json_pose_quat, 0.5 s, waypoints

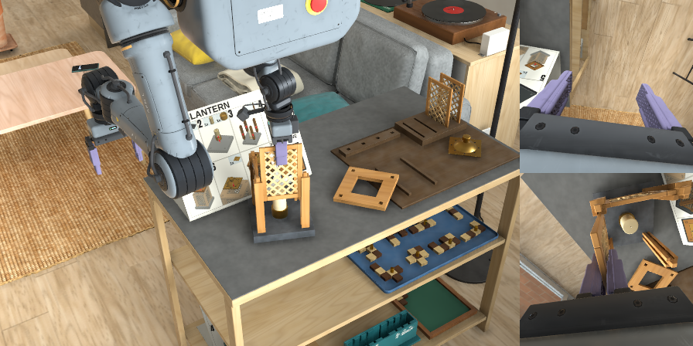R 135 -96 1078, -1 0 -100, 93 -37 -1, 10. L 275 280 1131, 0 0 -100, 0 100 0, 94. Base. Camera -991 533 1966, 72 -36 -59, -48 -87 -5
{"right": {"position": [0.135, -0.096, 1.078], "rotation": [0.003, -0.828, -0.560, 0.004], "gripper": 0.010}, "left": {"position": [0.275, 0.280, 1.131], "rotation": [0.000, 0.000, 1.000, 0.000], "gripper": 0.094}, "base": [0.000, 0.000, 0.000]}

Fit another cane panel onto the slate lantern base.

{"right": {"position": [0.135, -0.096, 1.066], "rotation": [0.003, -0.831, -0.556, 0.003], "gripper": 0.006}, "left": {"position": [0.274, 0.280, 1.131]}}
